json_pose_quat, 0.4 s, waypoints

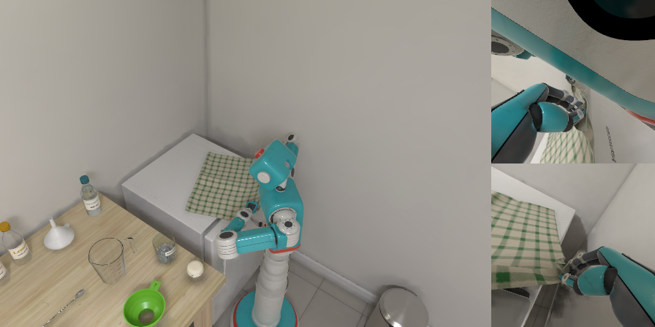R -67 -503 71, 42 20 -88, 52 -85 6, 1, tips 12 27 82, 14 38 82, 3 37 81, -9 34 81, -18 35 72. L 87 -129 84, -31 -45 -84, 47 70 -55, 0, tips 12 -28 81, 14 -39 83, 3 -35 82, -9 -31 81, -18 -33 72. Camera 400 939 1322, -17 -73 -66, -98 18 5
{"right": {"position": [-0.067, -0.503, 0.071], "rotation": [0.039, -0.932, -0.270, -0.239], "gripper": 0.001, "thumb": [0.012, 0.027, 0.082], "index": [0.014, 0.038, 0.082], "middle": [0.003, 0.037, 0.081], "ring": [-0.009, 0.034, 0.081], "little": [-0.018, 0.035, 0.072]}, "left": {"position": [0.087, -0.129, 0.084], "rotation": [0.088, -0.280, -0.917, 0.270], "gripper": 0.000, "thumb": [0.012, -0.028, 0.081], "index": [0.014, -0.039, 0.083], "middle": [0.003, -0.035, 0.082], "ring": [-0.009, -0.031, 0.081], "little": [-0.018, -0.033, 0.072]}}

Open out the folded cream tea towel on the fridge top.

{"right": {"position": [-0.067, -0.503, 0.069], "gripper": 0.007, "thumb": [0.010, 0.023, 0.082], "index": [0.014, 0.039, 0.082], "middle": [0.003, 0.039, 0.082], "ring": [-0.009, 0.039, 0.081], "little": [-0.018, 0.041, 0.072]}, "left": {"rotation": [0.088, -0.280, -0.917, 0.271], "gripper": 0.007, "thumb": [0.009, -0.022, 0.082], "index": [0.014, -0.039, 0.082], "middle": [0.003, -0.039, 0.083], "ring": [-0.009, -0.040, 0.080], "little": [-0.018, -0.040, 0.072]}}
